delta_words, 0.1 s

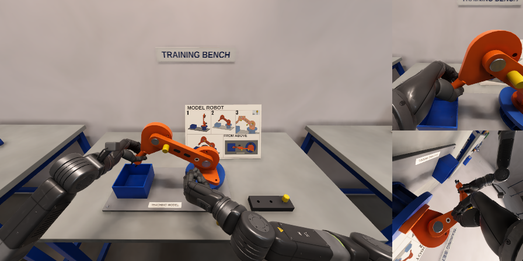R 4 370 319, -4 3 100, -100 9 -4, 0, tips 15 46 123, 24 50 125, 6 51 124, -10 40 63, -21 39 57. L -200 372 407, 55 73 41, 32 26 -91, 14, tips 16 -35 123, 22 -61 125, 5 -66 124, -12 -72 121, -28 -65 109. Base. Head 0 29. Camera 1368, 0 54 84, 100 0 0

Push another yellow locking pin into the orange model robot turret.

R right 0t504526485i496486493m499488493r500500497l501501497 L right 0 tipaway 0 close 14t506468484i498519492m499508497r500505499l506500500 B500500500
